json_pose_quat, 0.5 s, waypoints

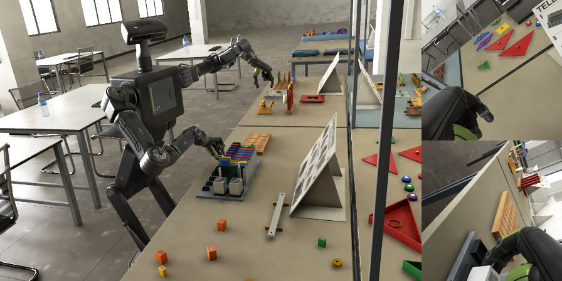R 280 143 55, 42 23 -88, -26 96 13, 18, tips 16 30 124, 24 64 125, 7 63 125, -10 43 56, -22 42 51. L 379 450 336, 0 -1 -100, -94 -34 0, 35, tips 15 -12 124, 15 -81 126, 6 -43 74, -10 -41 66, -22 -39 59. Base. Camera 1171 -1151 756, -55 75 -36, 83 55 -10
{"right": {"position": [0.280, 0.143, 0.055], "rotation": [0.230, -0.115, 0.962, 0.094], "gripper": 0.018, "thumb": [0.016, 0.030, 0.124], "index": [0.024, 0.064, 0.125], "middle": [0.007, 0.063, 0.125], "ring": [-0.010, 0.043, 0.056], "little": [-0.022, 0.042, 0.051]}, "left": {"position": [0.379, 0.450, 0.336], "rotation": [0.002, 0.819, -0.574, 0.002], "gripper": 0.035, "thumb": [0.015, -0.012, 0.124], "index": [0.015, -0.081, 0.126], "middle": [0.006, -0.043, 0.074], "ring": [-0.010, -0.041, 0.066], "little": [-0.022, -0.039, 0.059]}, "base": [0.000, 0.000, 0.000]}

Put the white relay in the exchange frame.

{"right": {"position": [0.283, 0.150, 0.040], "rotation": [0.189, -0.127, 0.973, 0.035], "gripper": 0.004, "thumb": [0.019, 0.052, 0.116], "index": [0.022, 0.052, 0.121], "middle": [0.006, 0.052, 0.120], "ring": [-0.010, 0.043, 0.055], "little": [-0.021, 0.042, 0.051]}, "left": {"position": [0.379, 0.449, 0.336], "little": [-0.021, -0.038, 0.059]}, "base": [0.000, 0.000, -0.001]}
